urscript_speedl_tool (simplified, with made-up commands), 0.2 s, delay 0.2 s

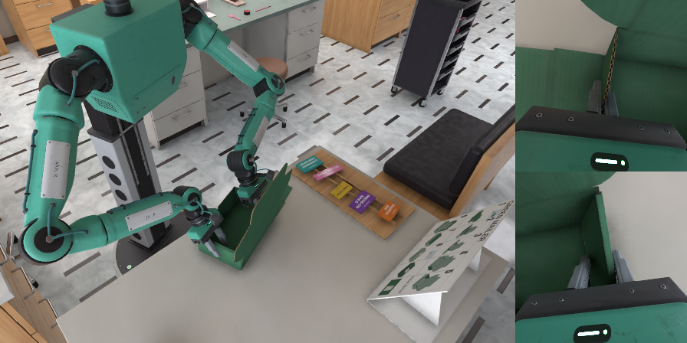R -112 975 663, 44 87 -23, -48 1 -88, 37. L 21 1004 851, 36 91 -22, -51 0 -86, 2. Base. Camera 1014, 0 69 72, 100 -1 0

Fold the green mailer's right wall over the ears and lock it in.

right: speedl(in_tool([-0.007, 0.022, 0.013, -0.18, 0.04, -0.08]), a=5)
right: rq_move(235)
left: speedl(in_tool([0.000, -0.002, 0.001, 0.00, 0.00, 0.00]), a=5)
left: rq_move(255)
set_base([0.000, 0.000, 0.00])
